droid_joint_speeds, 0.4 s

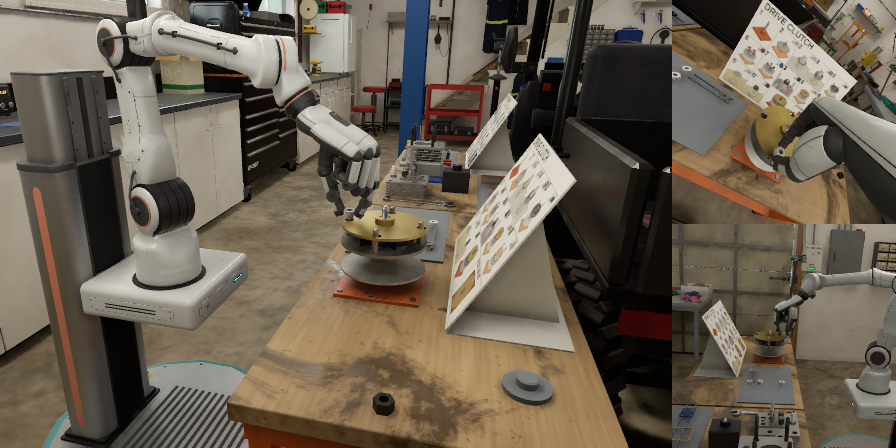R joints 20 -16 116 3 54 -42, 524 -95 143, 1 1 -100, 100 0 1, 6, tips 24 48 177, 22 86 178, 9 64 89, -14 61 80, -31 60 72. Torso joints 317. Base. Camera 718 -954 419, -23 91 -33, 97 25 1

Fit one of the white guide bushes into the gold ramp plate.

[0.01, 0.00, 0.00, 0.01, 0.00, -0.02, 1.00, -0.004, -0.001, 0.000, 0.000, 0.000, 0.000, 0.000, 0.000, 0.000, 0.000, 0.000, 0.000, 0.000, 0.000, 0.000, 0.000, 0.000, 0.000, 0.000]
